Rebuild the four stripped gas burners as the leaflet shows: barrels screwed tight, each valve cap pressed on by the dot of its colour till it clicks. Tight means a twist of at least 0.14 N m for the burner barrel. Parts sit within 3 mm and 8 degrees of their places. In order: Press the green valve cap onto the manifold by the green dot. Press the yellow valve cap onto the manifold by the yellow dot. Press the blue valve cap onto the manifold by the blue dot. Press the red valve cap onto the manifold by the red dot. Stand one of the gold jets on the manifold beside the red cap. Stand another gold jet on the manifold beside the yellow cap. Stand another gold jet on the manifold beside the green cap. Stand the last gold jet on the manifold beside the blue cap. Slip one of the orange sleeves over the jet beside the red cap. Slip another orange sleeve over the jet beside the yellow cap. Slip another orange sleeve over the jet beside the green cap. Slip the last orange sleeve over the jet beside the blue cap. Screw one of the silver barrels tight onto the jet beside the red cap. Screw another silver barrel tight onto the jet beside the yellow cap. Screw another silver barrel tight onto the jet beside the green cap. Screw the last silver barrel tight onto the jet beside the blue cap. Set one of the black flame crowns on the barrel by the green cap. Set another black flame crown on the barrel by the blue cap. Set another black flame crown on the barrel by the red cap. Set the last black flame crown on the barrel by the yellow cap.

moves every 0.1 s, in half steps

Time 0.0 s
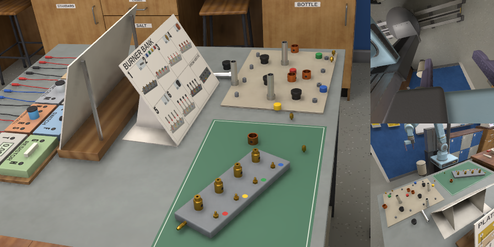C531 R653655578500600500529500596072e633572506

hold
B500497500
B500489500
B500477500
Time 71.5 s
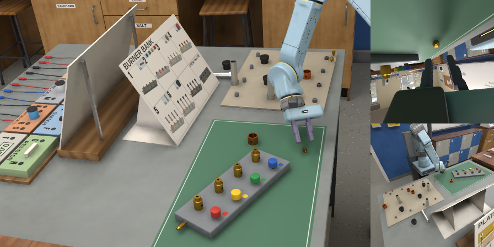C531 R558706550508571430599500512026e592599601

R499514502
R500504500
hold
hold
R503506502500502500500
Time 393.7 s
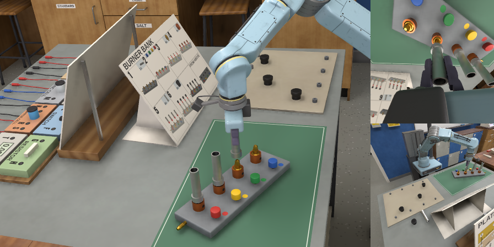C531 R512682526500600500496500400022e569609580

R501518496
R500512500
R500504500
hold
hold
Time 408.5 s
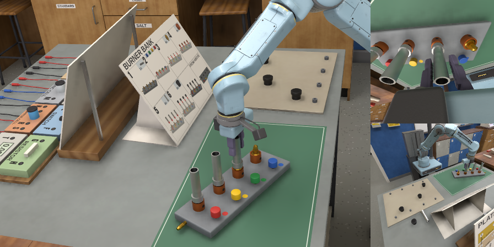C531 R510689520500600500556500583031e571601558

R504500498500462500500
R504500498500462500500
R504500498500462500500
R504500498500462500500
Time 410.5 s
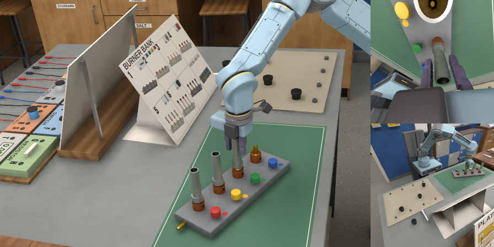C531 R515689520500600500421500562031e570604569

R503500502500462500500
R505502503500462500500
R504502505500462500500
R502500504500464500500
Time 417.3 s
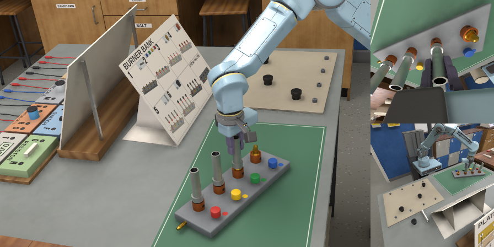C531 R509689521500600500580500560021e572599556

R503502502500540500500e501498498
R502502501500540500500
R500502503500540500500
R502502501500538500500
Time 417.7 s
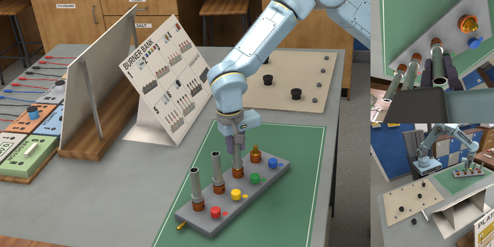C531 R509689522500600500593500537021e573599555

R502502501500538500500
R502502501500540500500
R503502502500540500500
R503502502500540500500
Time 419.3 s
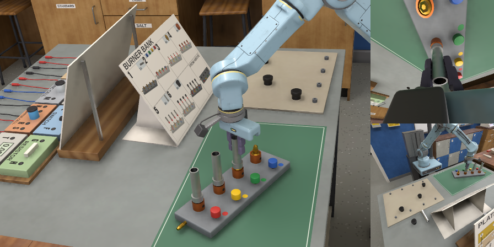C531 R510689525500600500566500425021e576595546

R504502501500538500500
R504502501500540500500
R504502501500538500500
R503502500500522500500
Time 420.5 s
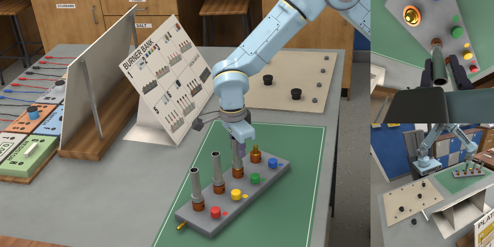C531 R511690525500600500540500408032e578594543

R496502502500482500500
R496500502500472500500e496504516
R494498501500466500500
R494498498500462500500
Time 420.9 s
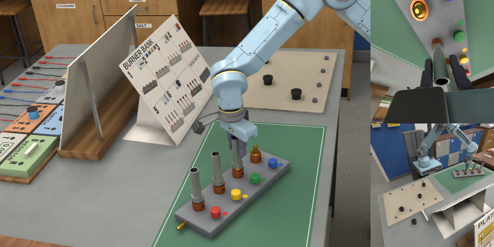C531 R510690525500600500556500417032e576595546

R495500497500462500500
R495500497500462500500
R495500497500462500500
R497500498500462500500
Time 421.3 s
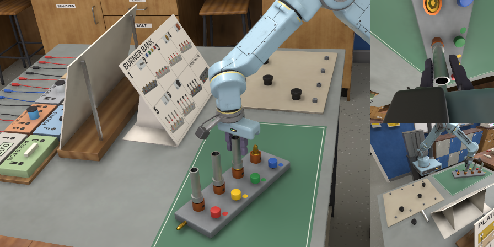C531 R509689524500600500580500440032e575596547

R498502496500462500500
R498502496500462500500
R496500495500462500500
R498500496500462500500
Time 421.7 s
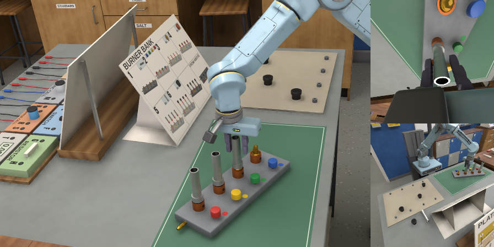C531 R509690524500600500593500462032e574597549

R498500496500462500500
R498500496500464500500e494506515
R499500494500462500500
R500500497500462500500
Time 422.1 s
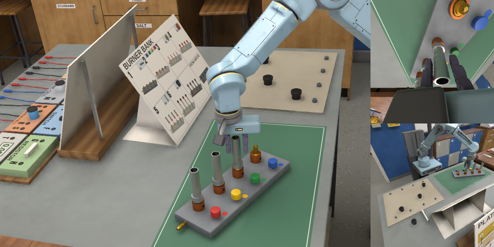C531 R508690523500600500600500495032e573598552

R501500496500462500500
R501500496500462500500
R499500494500462500500
R500500493500462500500
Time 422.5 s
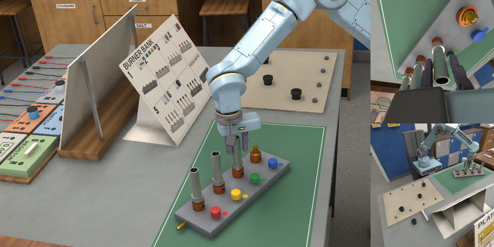C531 R508690522500600500597500523032e573599553

R501500496500462500500
R502500497500462500500
R502500497500462500500
R502500497500462500500
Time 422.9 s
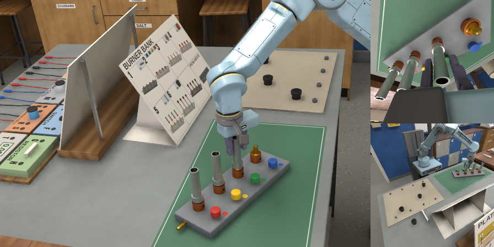C531 R509690521500600500588500548032e572599555

R502500497500464500500
R502502497500462500500e495506514
R505502496500462500500e495506514
R504502498500462500500e497504510
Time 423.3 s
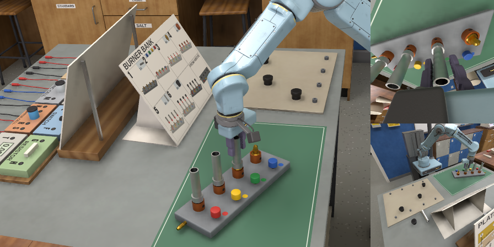C531 R510690520500600500568500573032e571600557

R503500495500462500500e497504508
R502500497500462500500
R504500498500462500500
R505498496500462500500
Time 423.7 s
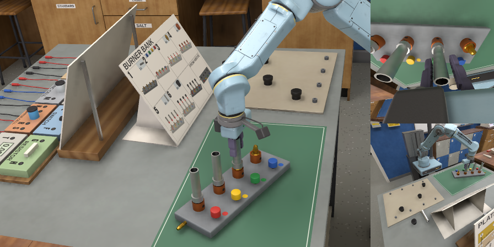C531 R510690519500600500544500590032e571601559

R504498498500462500500
R504500498500462500500
R506502499500462500500
R506500499500462500500
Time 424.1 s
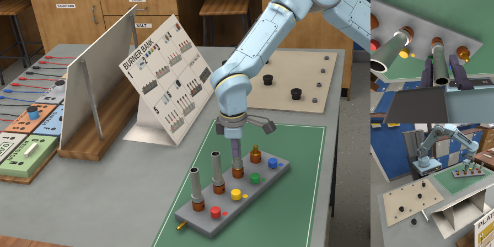C531 R511690519500600500519500598032e571601561

R503500500500462500500
R503500500500462500500
R504500501500462500500e498504513
R507500500500462500500e498504513
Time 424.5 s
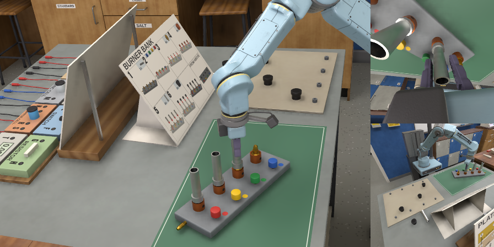C531 R512690519500600500486500599032e571602563

R504500501500462500500e499504512
R504500501500464500500e499504509
R504500501500464500500e499502509
R504500501502462501500e497502510
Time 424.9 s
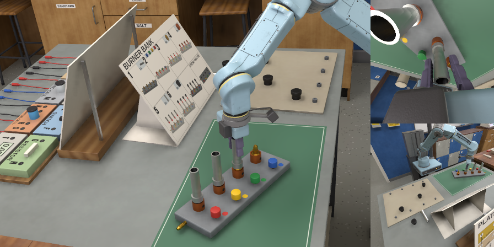C531 R513690519500600500459500591032e570603565

R504500501500462500500e499504512
R503500502500462500500
R504502505500462500500
R505500503500462500500
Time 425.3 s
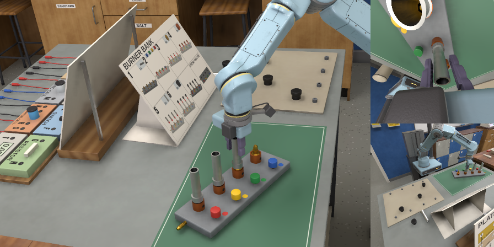C531 R514690520500600500434500575032e570603567

R505500503500462500500
R503500502500462500500
R503500502500462500500
R503500502500462500500
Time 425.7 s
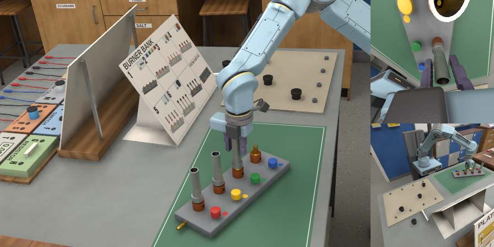C531 R515690520500600500415500552032e570604569

R502500504500462500500
R502500504500462500500
R502500504500462500500e498508516
R502500504500462500500
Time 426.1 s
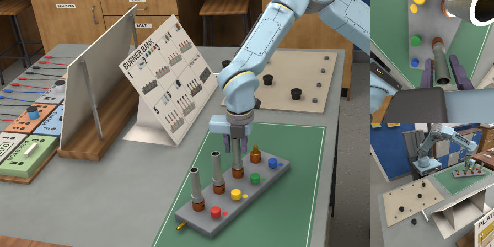C531 R515690521500600500403500525032e570605571

R501500506500462500500
R500500503500462500500
R499500504500462500500
R501500506500462500500
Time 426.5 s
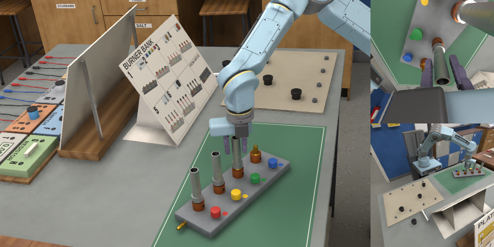C531 R516690522500600500400500496032e570606573

R502500504500462500500
R499500504500462500500
R498502503500462500500
R498500503500462500500e495510514
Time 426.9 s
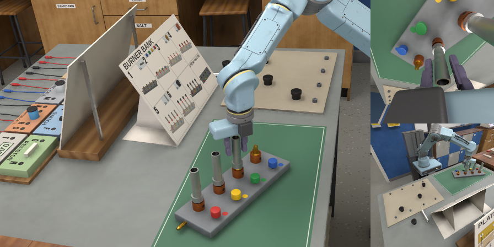C531 R516690523500600500404500471032e569607575

R496500502500462500500
R495500504500464500500
R494500501498466499500
R496500502500478500500
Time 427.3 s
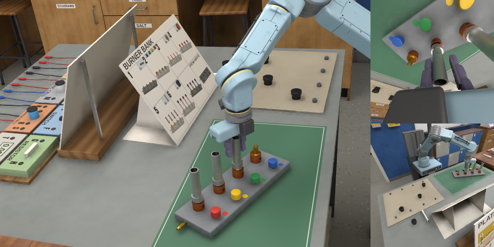C531 R514690523500600500417500444032e568609577

hold
hold
R501500498500500500481
hold
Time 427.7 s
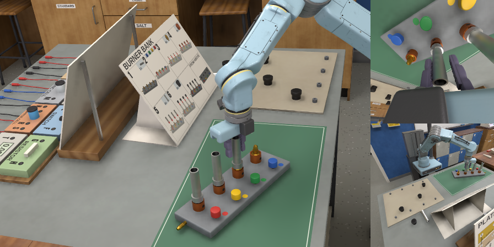C531 R514690523500600500418500442029e568609577

hold
hold
hold
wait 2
R502500501500502500490
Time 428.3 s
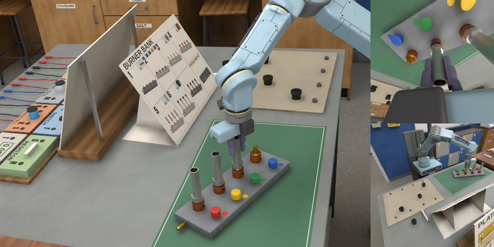C531 R514690523500600500418500443020e568609577

hold
hold
hold
hold
R500500500500516500500
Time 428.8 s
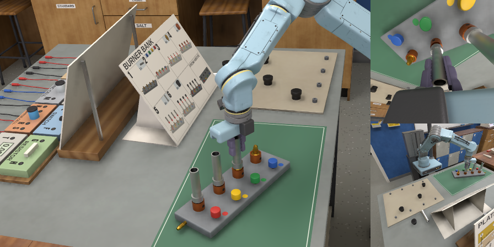C531 R514690523500600500418500443020e568609577

R501500498500532500500
R501500498500540500500
R501500498500540500500
R501500498500540500500
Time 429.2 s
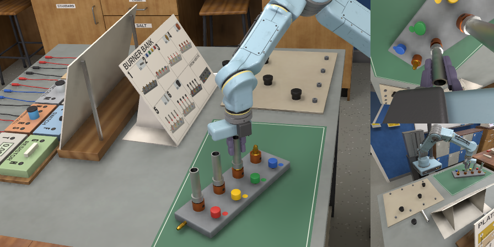C531 R515690522500600500404500470020e569607575

R501500498500538500500e500500497
R501500498500540500500
R501500498500540500500
R501500498500540500500
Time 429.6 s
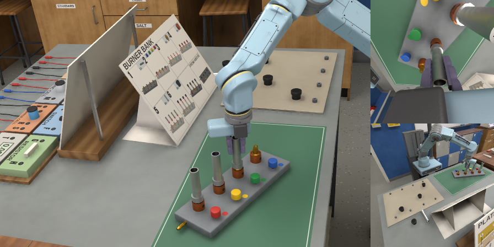C531 R514690522500600500400500500020e569607574

R500500500500540500500
R500500500500540500500
R501500498500540500500
R501500498500538500500
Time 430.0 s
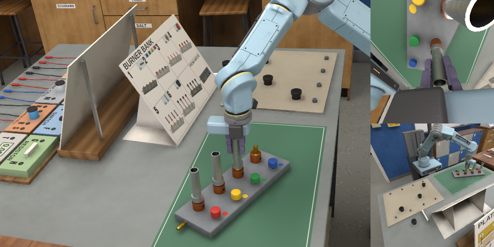C531 R514690521500600500404500529020e569605571

R500500500500538500500
R500500500500540500500
R500500500500540500500e500498497
R500500500500542500500
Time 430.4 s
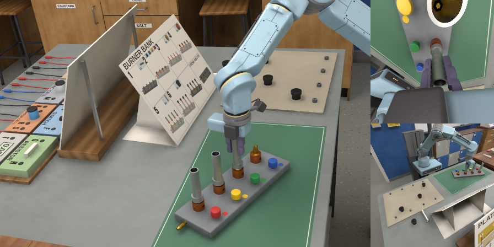C531 R514690520500600500417500555020e569605570

R500500500500540500500
R501500498500540500500
R502500501500540500500
R502500501500540500500
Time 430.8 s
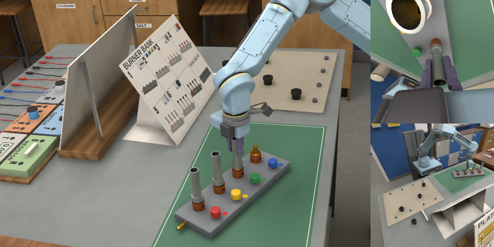C531 R513690520500600500437500578020e570604567

R502500501500540500500
R502500501500540500500
R502500501500540500500
R502500501500540500500e501498496
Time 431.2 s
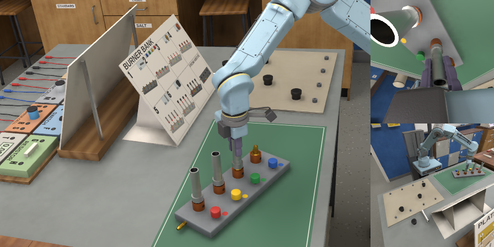C531 R512690520500600500459500591020e570603565

R500500500500540500500e501500496
R500500500500540500500e503498492
R500500500500540500500e503496492
R502500501500540500500
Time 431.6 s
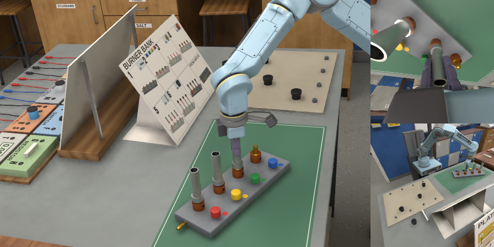C531 R511690520500600500491500600020e570603564

R502500501500540500500
R502500501500540500500
R500500500500540500500
R500500500500540500500
